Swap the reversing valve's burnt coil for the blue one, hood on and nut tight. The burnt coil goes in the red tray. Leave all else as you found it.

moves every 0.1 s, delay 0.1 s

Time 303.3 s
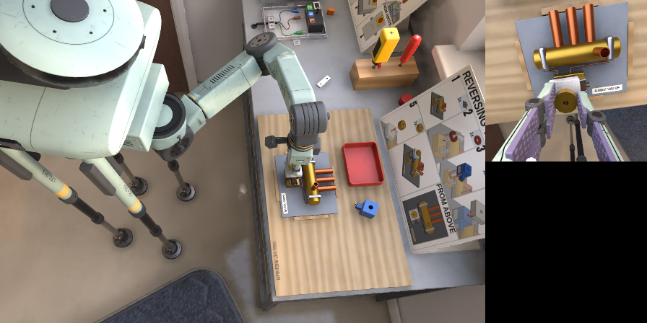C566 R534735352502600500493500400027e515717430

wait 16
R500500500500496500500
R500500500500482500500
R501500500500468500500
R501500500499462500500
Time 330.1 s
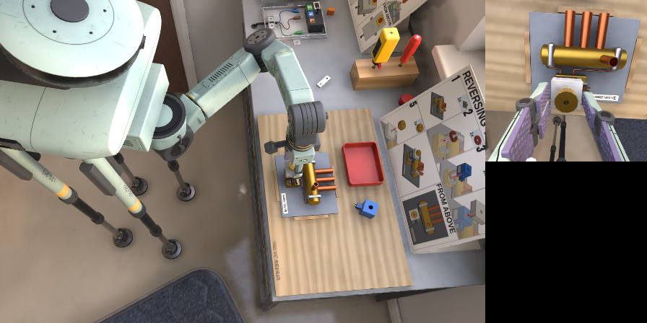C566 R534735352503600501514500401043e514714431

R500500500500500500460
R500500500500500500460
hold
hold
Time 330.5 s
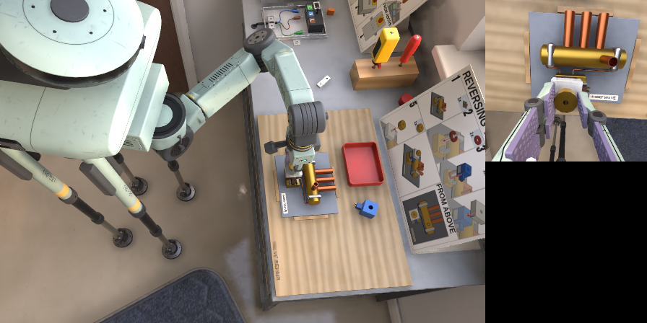C566 R534735352503600501514500401029e514714431

hold
hold
hold
hold
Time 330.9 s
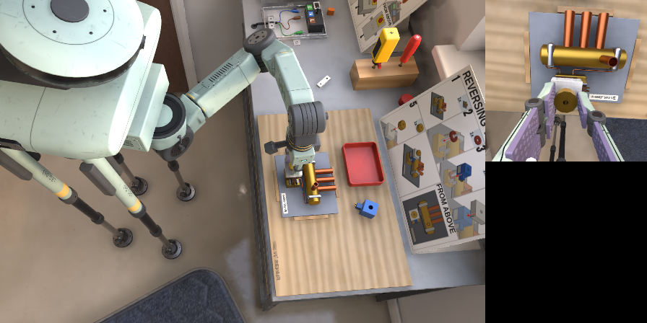C566 R534735352503600500514500401028e514714431

hold
R500500500
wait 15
R500500500500499500500
R500500500500495500500
R500500500500491500500
R500500500500489500500
R500500500500489500500
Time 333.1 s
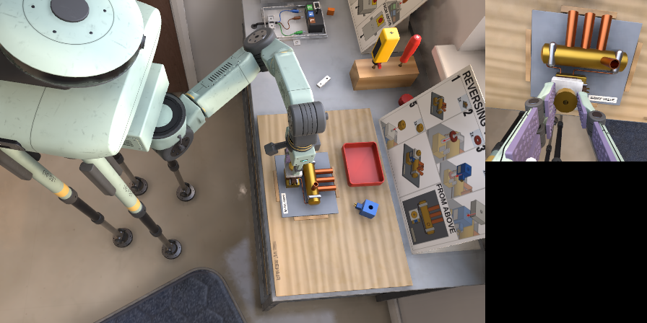C566 R534735352503600501520500402028e513713431

R500500500500489500500
R500500500500488500500
R500500500500488500500
R500500500500488500500
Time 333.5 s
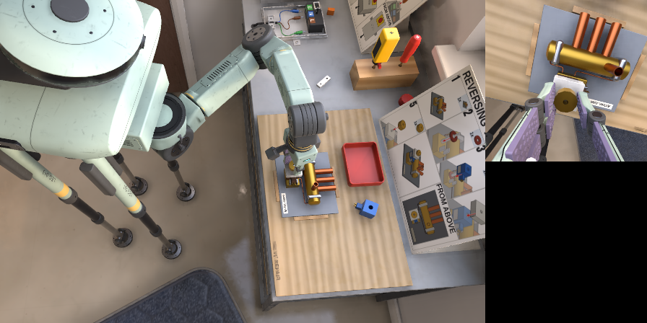C566 R534735352503600501535500406028e512711431

R500500500500488500500
R500500501500488500500
R500500501499488500500
R500500500500487500500
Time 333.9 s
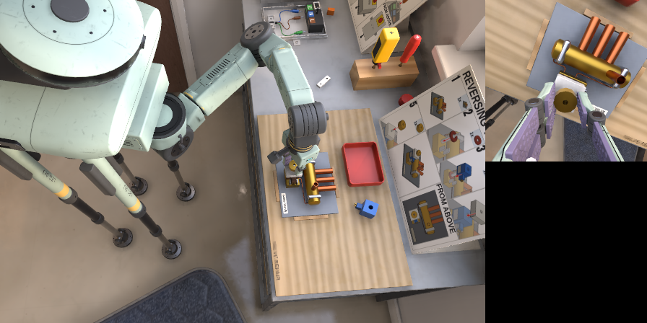C566 R534735352503600501550500413028e511709432

R500500500500487500500
R500500500500488500500
R500500500500502500500
hold
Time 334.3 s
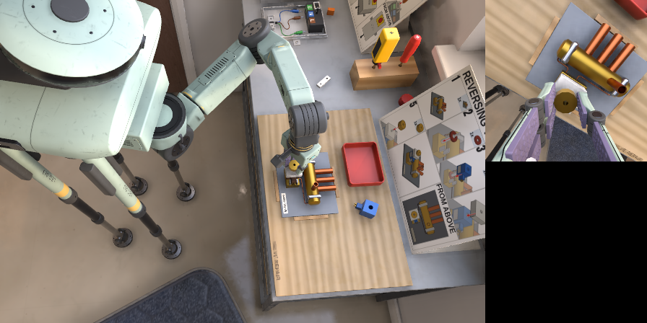C566 R534735352502600501563500423027e510707433

hold
hold
hold
R500500500500500500516
hold
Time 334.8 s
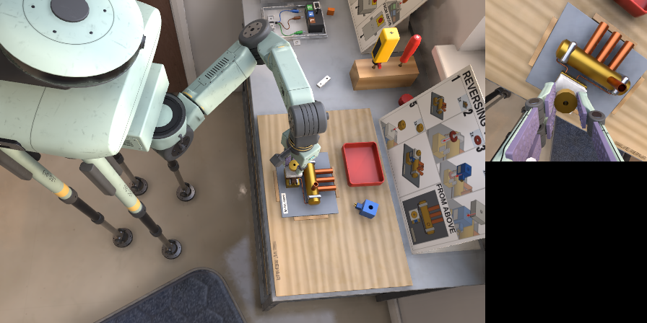C566 R534735352503600501559500419027e510708432

hold
hold
hold
hold
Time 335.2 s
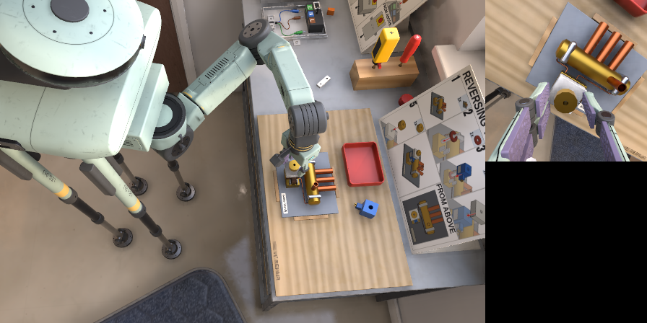C566 R534735352503600501559500419043e510708432

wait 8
R500500500500502500500
R500500500500510500500
R500500500500518500500
R499500500501522500500
R499500500501523500500
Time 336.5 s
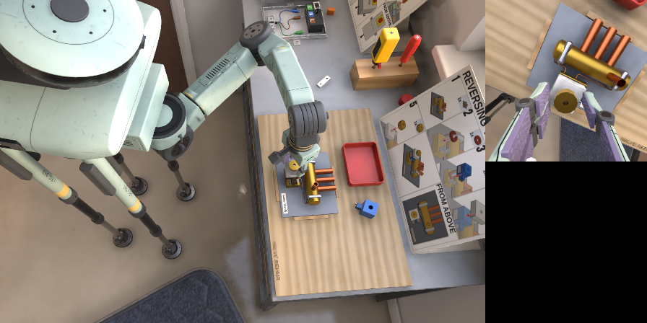C566 R534735352503600501548499412043e511710432

R500500499500522500500
R500500500500520500500
R500500500500512500500
hold
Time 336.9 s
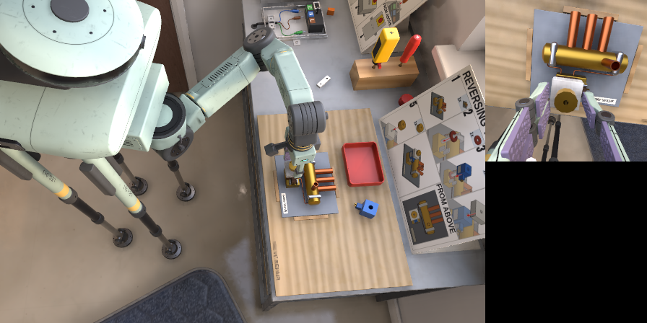C566 R534735352503600500518500402043e513714431

hold
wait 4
R499500500500500500460
R499500500500500500460
R500500500500500500460
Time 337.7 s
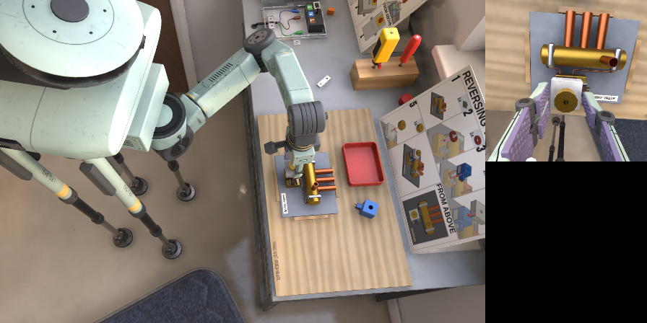C566 R534735352503600500515500401043e514714431

R500500500500500500460
hold
hold
hold
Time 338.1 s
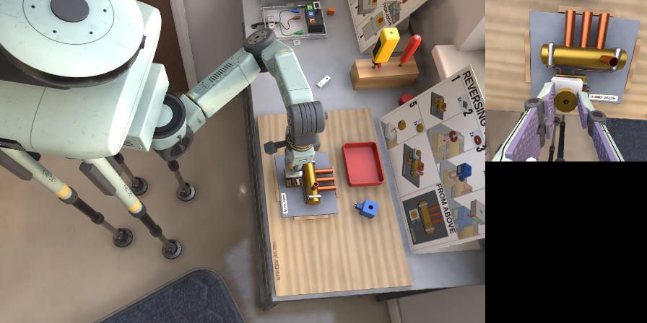C566 R534735352503600500515500401028e514714431

hold
hold
hold
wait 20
R500500501500496500500
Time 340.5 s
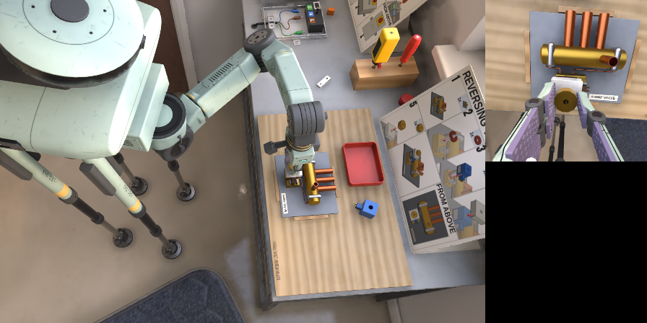C566 R534735352503600500515500401027e514714431

R500500501500491500500
R500500500500488500500
R501500500500488500500
R501500500500488500500
